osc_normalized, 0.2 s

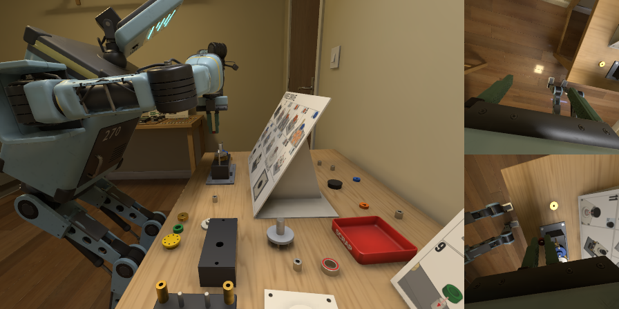R 452 39 139, 0 0 -100, 100 0 0, 13. L 448 363 248, 0 0 -100, 0 -100 0, 110. Base. Camera 570 -757 297, -6 95 -30, 100 5 -5

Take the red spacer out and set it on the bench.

[-0.092, 0.172, -0.083, 0.000, 0.000, 0.000, 0.83, 0.000, 0.000, 0.000, 0.000, 0.000, 0.000, -1.00, 0.000, 0.000, 0.000]
